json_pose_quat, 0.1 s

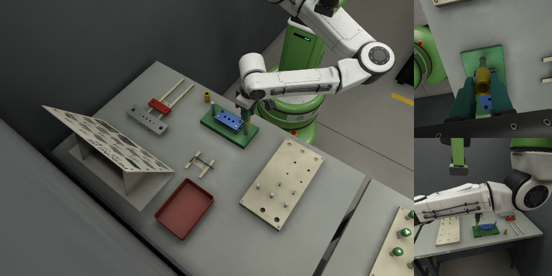R 601 83 153, 0 0 -100, 100 0 0, 25. Base. Camera 1148 389 993, -39 -37 -85, -61 79 -6
{"arm": {"position": [0.601, 0.083, 0.153], "rotation": [0.002, 0.706, 0.708, -0.001], "gripper": 0.025}, "base": [0.000, 0.000, 0.000]}

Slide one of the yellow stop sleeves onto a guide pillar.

{"arm": {"position": [0.601, 0.083, 0.150], "rotation": [-0.001, 0.706, 0.708, 0.002], "gripper": 0.012}}
